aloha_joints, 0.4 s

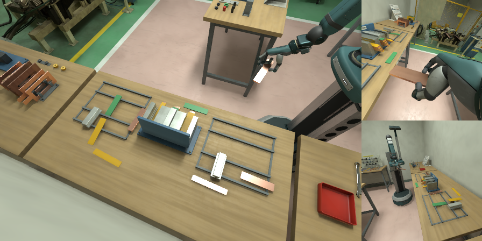R joints 1 14 145 -24 40, 499 28 203, 25 38 -89, 85 -52 1, 18, tips 17 23 107, 17 68 108, 6 45 63. Torso joints 743. Base. Camera 856 727 842, 5 -50 -87, -100 -9 -1
[0.011, 0.248, 2.523, -0.424, 0.699, 0.19, 0.017, 0.023, 0.107, 0.017, 0.068, 0.108, 0.006, 0.045, 0.063, 0.743, 0.000, 0.000, 0.000]

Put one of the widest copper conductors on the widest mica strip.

[0.011, 0.243, 2.526, -0.424, 0.700, 0.03, 0.018, 0.040, 0.100, 0.020, 0.051, 0.099, 0.007, 0.045, 0.063, 0.743, 0.026, 0.003, 0.239]
